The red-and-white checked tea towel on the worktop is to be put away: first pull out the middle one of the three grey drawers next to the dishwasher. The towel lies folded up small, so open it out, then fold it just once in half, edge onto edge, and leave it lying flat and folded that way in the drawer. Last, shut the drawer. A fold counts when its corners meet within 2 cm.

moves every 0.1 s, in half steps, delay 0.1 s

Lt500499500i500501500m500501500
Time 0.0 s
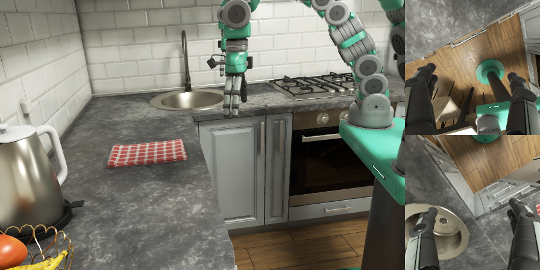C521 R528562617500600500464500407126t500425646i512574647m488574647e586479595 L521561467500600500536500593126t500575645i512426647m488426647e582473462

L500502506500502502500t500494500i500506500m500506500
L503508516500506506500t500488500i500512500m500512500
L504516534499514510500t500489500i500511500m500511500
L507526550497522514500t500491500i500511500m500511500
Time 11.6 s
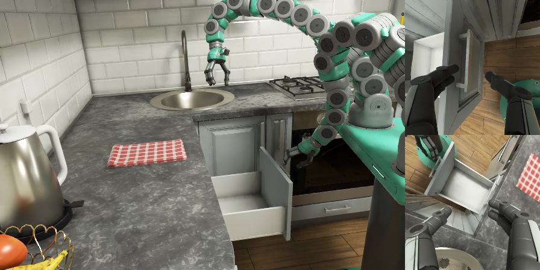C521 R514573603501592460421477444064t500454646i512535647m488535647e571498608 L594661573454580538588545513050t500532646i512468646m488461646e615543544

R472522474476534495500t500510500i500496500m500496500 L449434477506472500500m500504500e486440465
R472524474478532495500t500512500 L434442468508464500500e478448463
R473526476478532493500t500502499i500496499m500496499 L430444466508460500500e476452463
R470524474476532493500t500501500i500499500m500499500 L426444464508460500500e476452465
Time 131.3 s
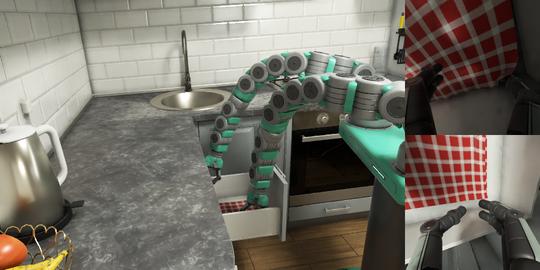C521 R494696593466594492407465491022t500480645i512519646m488519647e548575591 L547721549488599494591509460109t500563646i512438647m488437647e567592541

R454592469505498516500e513616521
R456606462505502514500 L500498500
R458620438501506516500
R457622410493512516500
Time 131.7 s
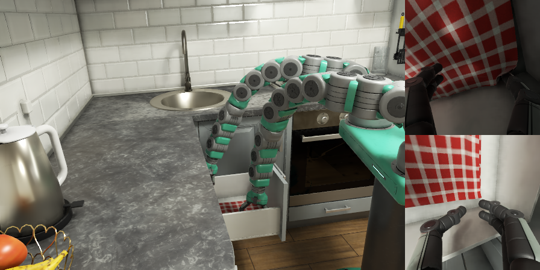C521 R487702597462592496408462488022t500480645i512519646m488519647e542582593 L546720550488599494591509460109t500564646i512438647m488437647e567590541

R458614396489516515500
R463582410487522513500
R484538463492520506500
R494514502498514502500
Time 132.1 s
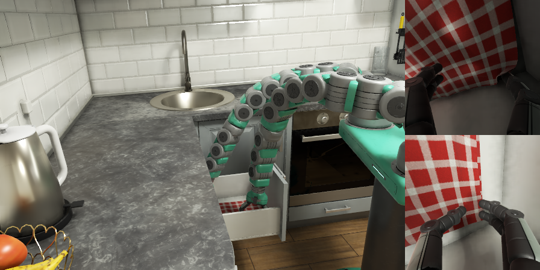C521 R479720585456590498410456498022t500480645i512519646m488519647e540602585 L546720549488599494591509461109t500564646i512438647m488437647e567590541

R498510500498510500500 L500500500
R498504500
hold
hold
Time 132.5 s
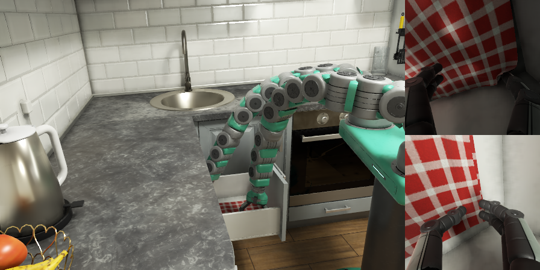C521 R479722586456590500410456506022t500480645i512519646m488519647e540604584 L546720550488599494591509460109t500564646i512438647m488437647e567590541

hold
Rt500499501
hold
R498502500 L498500502
R496502500 L496500502e494500508
R490502503500498500500 L492500504e493500510
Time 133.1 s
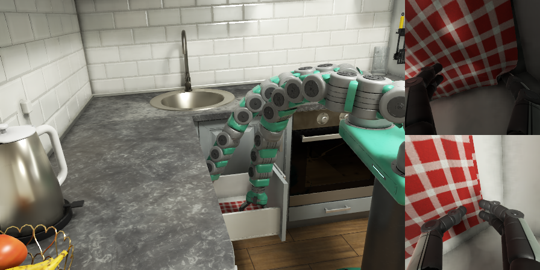C521 R479722586456590500411456506022t500481645i512519646m488519647e540604584 L546720550488599494591509460109t500564646i512438647m488437647e567590541

R484502505 L488500509
R480502505502496502500 L481498511
R480502505502496502500t500498500 L481498511
R480502505502496500500 L480500509
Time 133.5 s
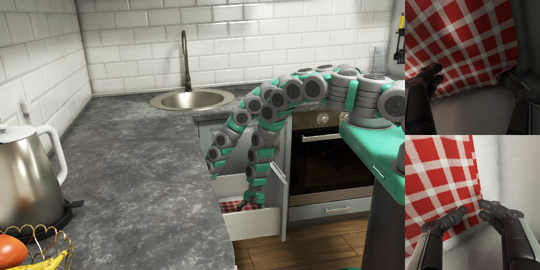C521 R475722587455589499411455504022t500481645i512519646m488519647e539606583 L543720552488599494591509460109t500564646i512438647m488437647e565590542

R478502507502496500500 L480500509
R478502507t500498501 L479498511
R482502507502498500500 L481496513
R486504507502496500500 L485498511
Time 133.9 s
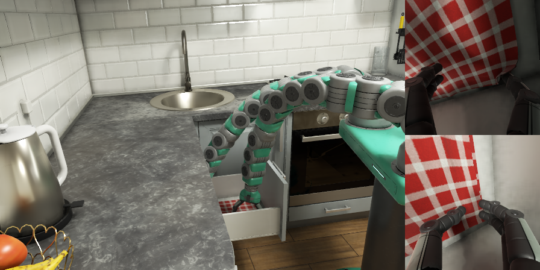C521 R471722588456590499410456502023t500479645i512519646m488519647e538608582 L539720554488599494591509460109t500564646i512438647m488437647e563591542

R488502505 L490500507
R492502502 L494500502
hold
hold
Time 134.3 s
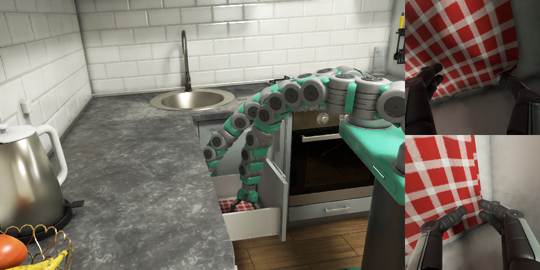C521 R469722589456590499410456500022t500480645i512519646m488519647e537610581 L537719555488599494591509460109t500564646i512438647m488437647e562592541

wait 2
R502494500500500502500 L504500500t500495500i500503500m500505500
R504486498500498504500 L506502500t500490500i500509500m500510500
R506470500498496506500t500499500 L506502500498502500500t500489500i500511500m500512500
R512458501498496506500t500501500 L508502500498504498500t500492500i500511500m500512500
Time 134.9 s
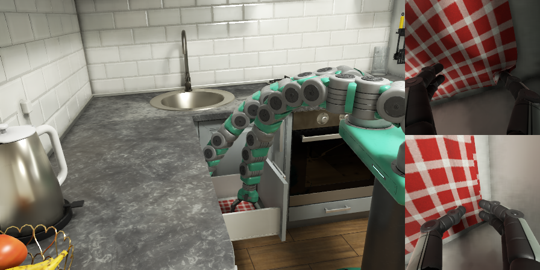C521 R469721589455589499411455499024t500479646i512519646m488519647e537608582 L537720555488599494591509460101t500559646i512441647m488442647e563592542

R522454505498498504500 L508502500500504498500t500495500i500511500m500512500
R524452507e518448527 L506502500500504500500t500496500i500511500m500512500
R531456508498500502500e523452525 L504502502498504500500t500494500i500511500m500512500
R531454508e533454524 L504502502498506500500t500492500i500511500m500505500
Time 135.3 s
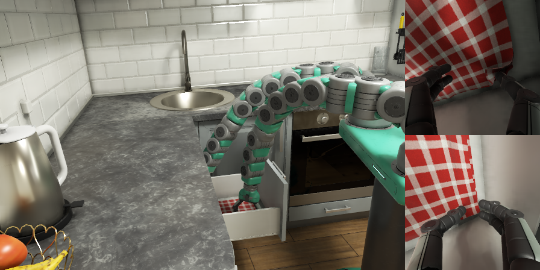C521 R473712589452587498413451498023t500480646i512519646m488519647e540597589 L539720555488599494590508458078t500551646i512455647m488457647e563592542

R537452510496500502500e539456524 L506502500t500491500i500505500m500505500
R541454510 L506502500500504500500t500491500i500504500m500504500
R545444511496500502500 L506502502500506498500t500499500i500501500m500501500
R547438513 L508502504498508498500t500498500i500505500m500504500
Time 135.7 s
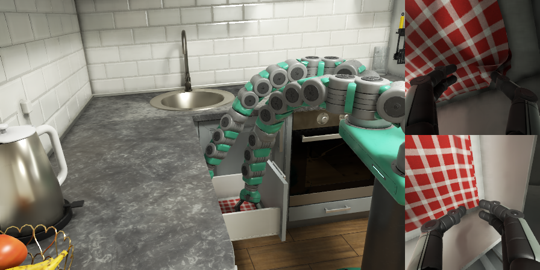C521 R480702591450587497413450499023t500480646i512519646m488519647e548588592 L540720555488599493589508455060t500541646i512464647m488464647e564593543

R541448510496500502500e554456501 L506504502498508500500t500498500i500502500m500501500
R529462508e538468498 L504502502t500495500m500501500
R522474505e522476495 L504502500500502500500t500498500i500502500m500502500
R520478501e511474485 L504502500500504498500t500494499i500506499m500506499
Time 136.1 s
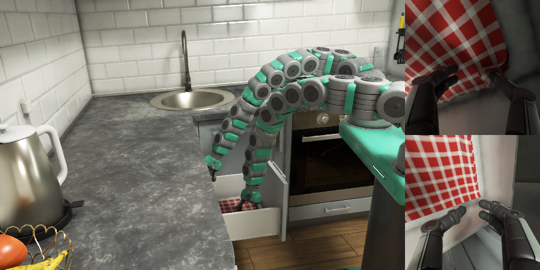C521 R489691593449586496414449500023t500480646i512519646m488519647e559578593 L541721555488599493586507450055t500538646i512467647m488466647e565593543

R518476505498500500500e503470480 L504502500t500498500i500499500m500499500
R516476503e499470476 L504500502498504500500m500498500
R516474503498500502500e500472474 L504502502498506500500
R516472505e502470474 L506504502498506500500i500498500
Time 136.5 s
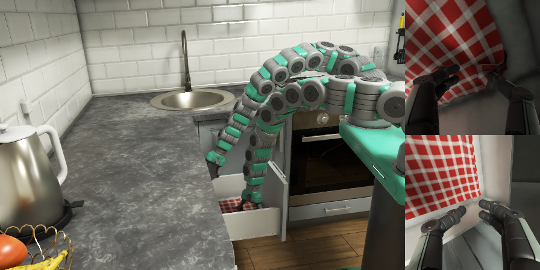C521 R493686594449586495414448501023t500480646i512519646m488519647e561573589 L542721556488599492585506448050t500535645i512468647m488467646e565593544

R514482503e499478480 L508504500498508500500
R506494502 L510502501498508500500
R500498500 L508502500500508498500
L508502500500508498500
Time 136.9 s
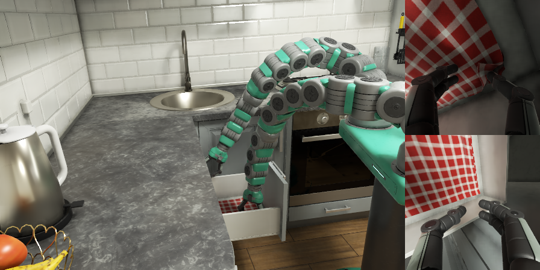C521 R496682595448585494415447501023t500480646i512519646m488519647e562569585 L544722556488599492582505443052t500535646i512466647m488466646e567594544

R500498500500502500500 L506502498498506500500
L506502498498504500500
L506502500
L504502500500502500500
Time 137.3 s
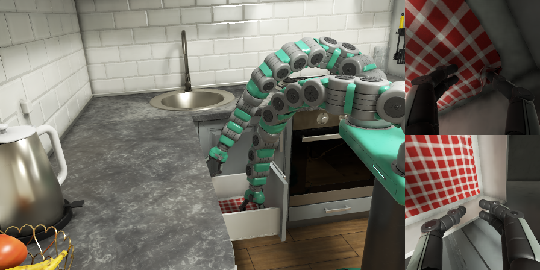C521 R496682595448585495415448502023t500480646i512519646m488519647e562569584 L545722556488599491579504439052t500535646i512466647m488466646e567594545

L502504500
L500508500
L500510500
L500508498
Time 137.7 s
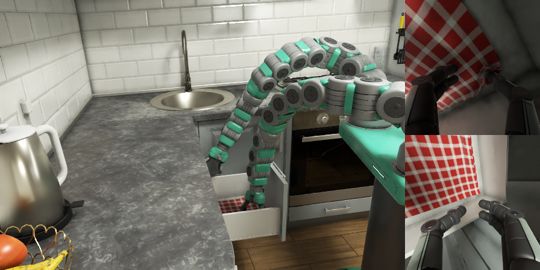C521 R496682595448585495415448502023t500480646i512519646m488519647e562569584 L545724556488599492579504439052t500535646i512466647m488466646e568595545

L500506498
L502504500
hold
hold
L498502502t500499500i500502500m500501500
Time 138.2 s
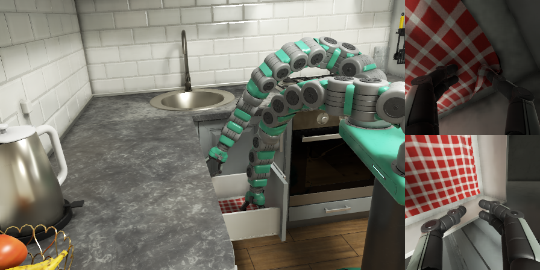C521 R496682595448585495415448502023t500480646i512519646m488519647e562569584 L545724556488599491579504439052t500535646i512466647m488466646e567596545

L496502502t500495500i500505500m500505500
L494502502i500505500
L494502504t500495500i500505500m500505500
L496502504502500502500t500495500i500505500m500505500
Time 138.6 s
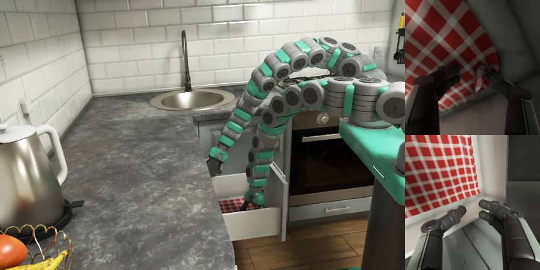C521 R496682595448585495415448502023t500480646i512519646m488519647e562569584 L545724556488599491579504439045t500531646i512470647m488470646e567596544

L494502504t500495500i500505500m500505500
L494502504t500495500i500505500m500505500
L494502504500502502500t500495500i500505500m500505500
L494502506502502502500t500495500i500505500m500505500
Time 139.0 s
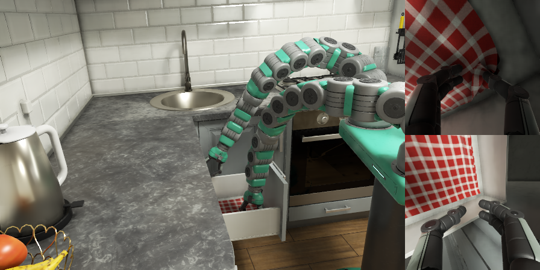C521 R496682595448585495415448502023t500480646i512519646m488519647e562569584 L544724557488599492579505439034t500526646i512475647m488476646e567596544

L494502506502500502500t500495500i500506500m500505500
L494502504502500504500t500495500i500506500m500505500
L494502504t500495500i500506500m500505500
L494502504502500504500t500495500i500506500m500505500
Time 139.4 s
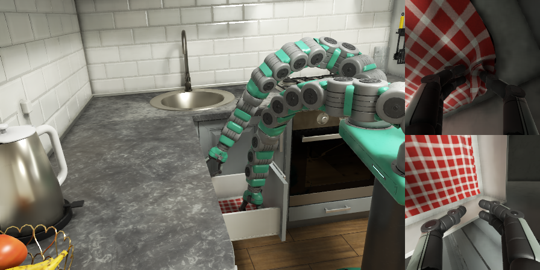C521 R496682595448585495415448502023t500480646i512519646m488519647e562569584 L543724558486599493578507438022t500521645i512481647m488482646e567596545

L494502504504500504500t500495500i500506499m500505500
L494504504504500504500t500495500i500506499m500505500
L494504504504502504500t500496500i500506500m500505500
L494502504t500496500i500505500m500505500
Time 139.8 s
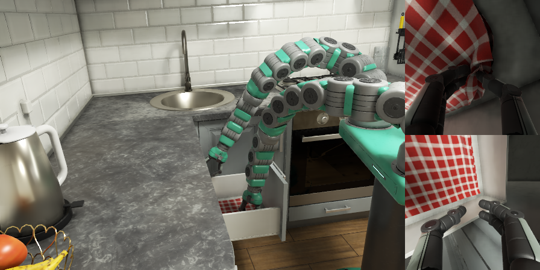C521 R496682595448585495415448502023t500480646i512519646m488519647e562569584 L541724559483598496578510438009t500514645i512487647m488488647e567596544

L494502504502500504500t500496500i500505500m500505500
L496502504t500496500i500506500m500505500
Lt500496500i500505500m500505500
Lt500496500i500506500m500505500
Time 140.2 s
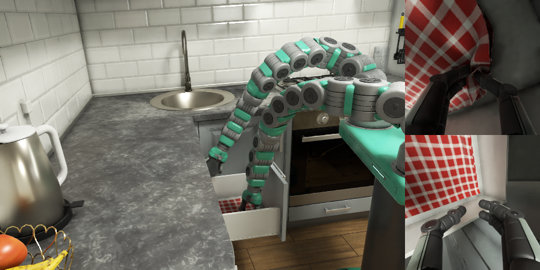C521 R496682595448585495415448502023t500480646i512519646m488519647e562569585 L540724559482598496578512438001t500511645i512492647m488493647e567597545

Lt500495500i500506500m500506500
Lt500494499i500502499
Lt500496498i500504498m500503498
Lt500492497i500508497m500507497
Lt500488494i500512495m500510495
Lt500487494i500512495m500511495
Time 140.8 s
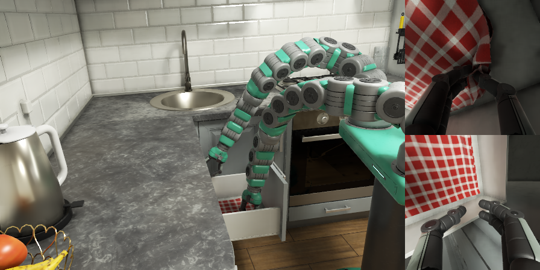C521 R496682595448585495415448502023t500480646i512519646m488519647e562569584 L540724559482598497578512438000t500509646i512494647m488496648e568596545

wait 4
L500500500
L500496500
L500490502
L500484502
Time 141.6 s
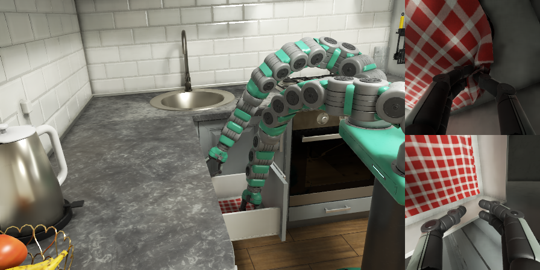C521 R496682595448585495415448502023t500480646i512519646m488519647e562569584 L540723559482598496578512438000t500509646i512495647m488496647e568595545

L498478502
L496476504
L494476506
L492476508
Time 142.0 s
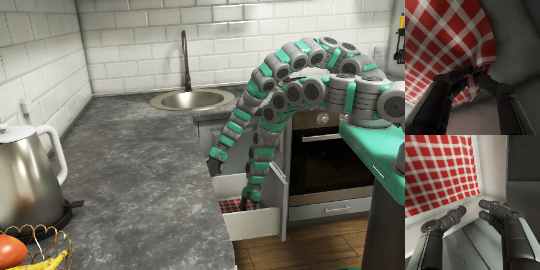C521 R496682595448585495415448502023t500480646i512519646m488519647e562569585 L540719560482598496578512438000t500509646i512495647m488496647e568591545

L492476508
L492476508
L494482504
L496490502
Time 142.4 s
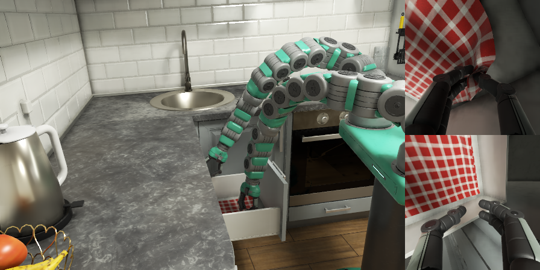C521 R496682595448585495415448502023t500480646i512519646m488519647e562569585 L539715561482598497578512438000t500509646i512495647m488496647e568588546

hold
L500498500
hold
L500500500
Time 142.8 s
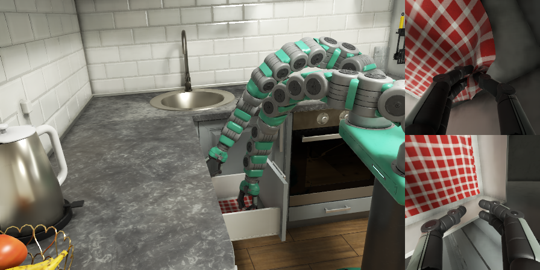C521 R496682595448585495415448502023t500480646i512519646m488519647e562569584 L538713562482598496578512438000t500509646i512495647m488496647e568586546

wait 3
L498498502
L498494502e498492508
L496488504e499488510
L496484506e500486508
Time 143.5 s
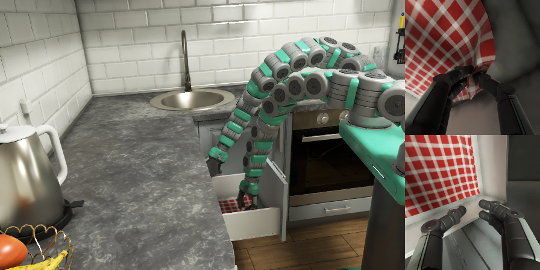C521 R496682595448585495415448502023t500480646i512519646m488519647e562569585 L538713562482598496578512438000t500509646i512495647m488496647e568586546

L494486506
L494490504
L494496504
L494504506
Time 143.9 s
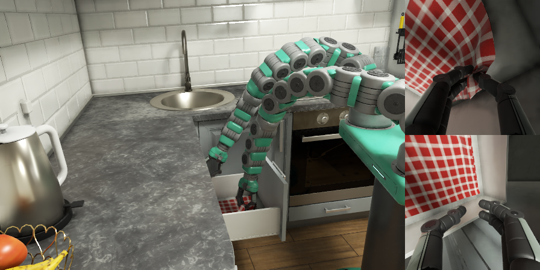C521 R496682595448585495415448502023t500480646i512519646m488519647e562569584 L537710563482598497578512438000t500509646i512495647m488496647e568583547

L492510508
L490514509
L490516509
L490518507
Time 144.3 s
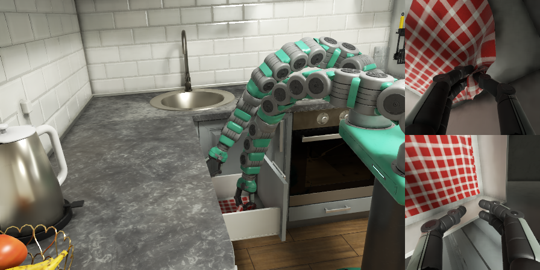C521 R496682595448585495415448502023t500480646i512519646m488519647e562569584 L535712565482598496578512438000t500509646i512495647m488496647e567587548

L488516509
L487512513
L487512515
L487514513
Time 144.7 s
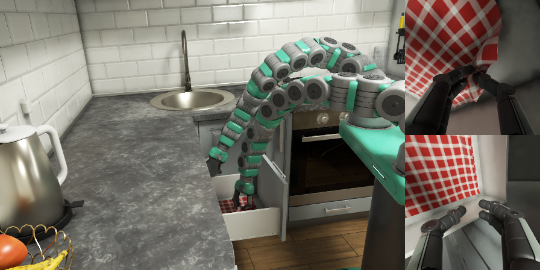C521 R496682595448585495415448502023t500480646i512519646m488519647e562569584 L533715567482598496578512438000t500509646i512495647m488496647e566590548

L488516509
L488516509
L489516511
L490514509
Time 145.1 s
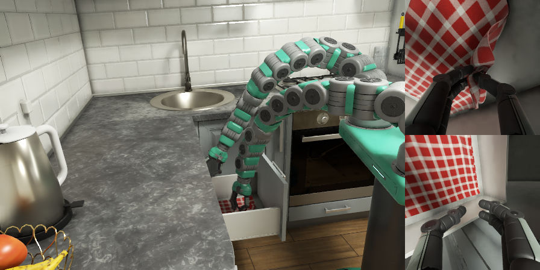C521 R496682595448585495415448502023t500480646i512519646m488519647e562569584 L530718569482598496578512438000t500509646i512495647m488496647e564595548

L492510506
L494506506
hold
hold
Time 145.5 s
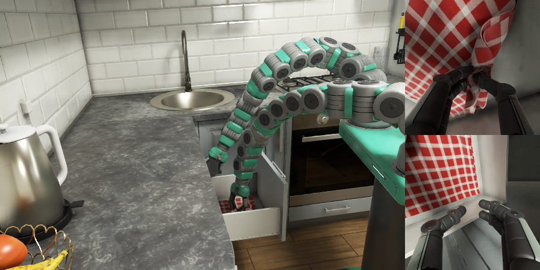C521 R496682595448585495415448502023t500480646i512519646m488519647e562569584 L528720571482598496578512438000t500509646i512495647m488496647e564598548

L500502500
hold
hold
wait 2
L504500498
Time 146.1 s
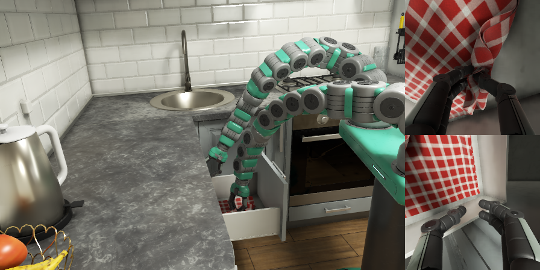C521 R496682595448585495415448502023t500480646i512519646m488519647e562569584 L528721571482598496578512438000t500509646i512495647m488496647e564599548

L508500494
L513500487
L519500481
L523500477
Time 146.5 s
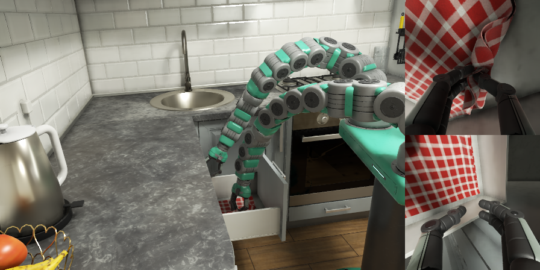C521 R496682595448585495415448502023t500480646i512519646m488519647e562569585 L530721569481598497577513438000t500509646i512495647m488496647e564598548

L521500479
L519502483
L521504481
L521506479
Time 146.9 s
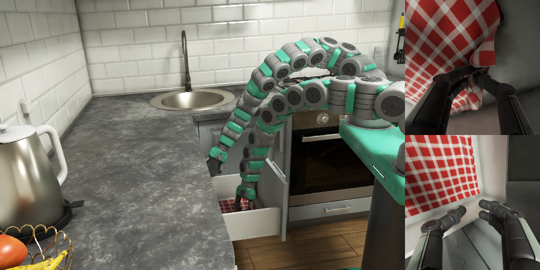C521 R496682595448585495415448502023t500480646i512519646m488519647e562569585 L536721564481598497578513438000t500509646i512495647m488496647e567595547

L519508481
L519508485
L517510485
L513510487
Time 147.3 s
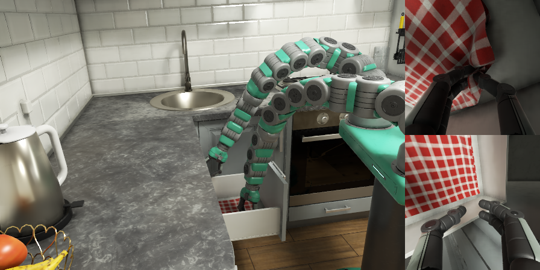C521 R496682595448585495415448502023t500480646i512519646m488519647e562569585 L539722561481598497578513438000t500509646i512495647m488496647e568595547

L510510491
L504508496
L500506498
hold
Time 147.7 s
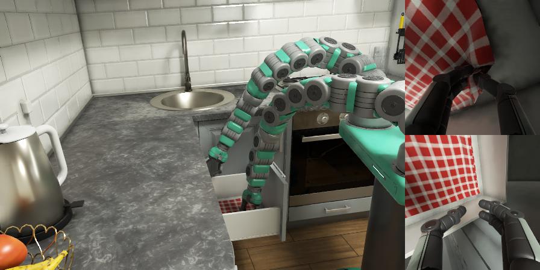C521 R496682595448585495415448502023t500480646i512519646m488519647e562569585 L541724559481598497578513438000t500509646i512495647m488496647e568596547

hold
L502504498t500491496i500507497m500507497
L504504496t500505499i500492500m500492500
L504504496498500498500t500522500i500478500m500475500
L504504498498500496500t500527501i500476500m500470500
L504502498498500496500t500526500i500473499m500476499
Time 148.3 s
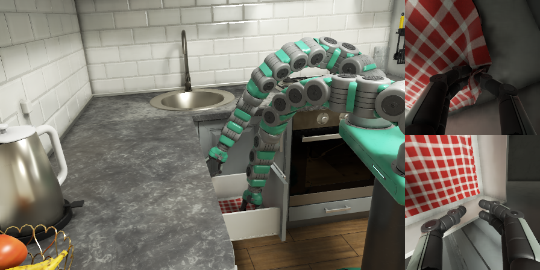C521 R496682595448585495415448502023t500480646i512519646m488519647e562569584 L541724559482598496578512438009t500514645i512488647m488488647e568596547

L506504494496500496500t500521499i500485499
L506504494496498496500t500516499i500493499m500495499
L506504496498498496500t500511500i500499500
L506504496t500504500m500501500
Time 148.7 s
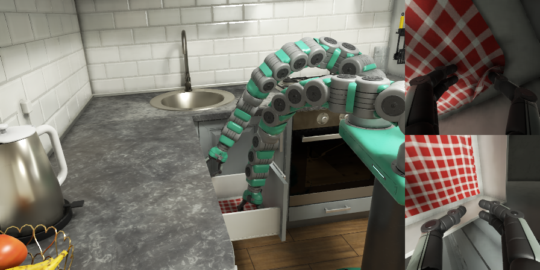C521 R496682595448585495415448502023t500480646i512519646m488519647e562569584 L542724558485599494578508438058t500540644i512464646m488465646e568596547

L506502496498500498500t500493501i500504500m500504500
L506502496t500487500i500507499m500508499
L504502496t500486499i500508499m500508499
L504502496500500498500t500489499i500507499m500507499
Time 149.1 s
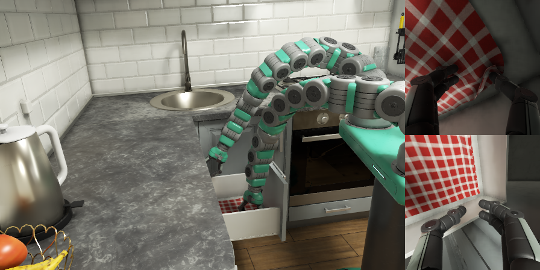C521 R496682595448585495415448502023t500480646i512519646m488519647e562569584 L543724557487599492578506438052t500537645i512468646m488468646e568596547

L504502496t500504501i500495501m500494501
L506500496t500509502
L506500496t500510502
L506502496498500500500t500508501
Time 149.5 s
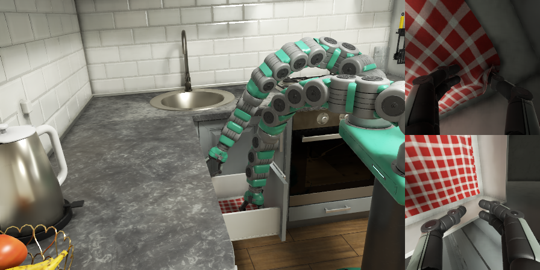C521 R496682595448585495415448502023t500480646i512519646m488519647e562569585 L544724556488599492578505438047t500532645i512468646m488468646e568596546

L504502496t500506501
L504502496500500498500t500505501
L504502496
L504502498500498500500
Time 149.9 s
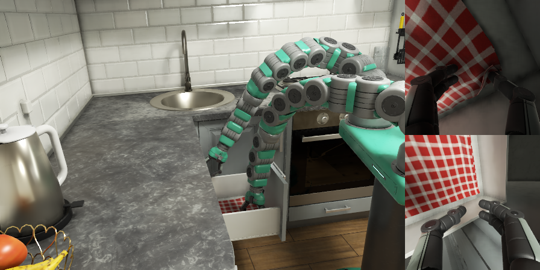C521 R496682595448585495415448502023t500480646i512519646m488519647e562569584 L546724555489599491579504438055t500538646i512466646m488466647e568595546

Lt500502500
hold
Lt500501500
hold
Lt500500501
Lt500498500i500503500m500503500
L498500502t500495500
L498496502i500503500
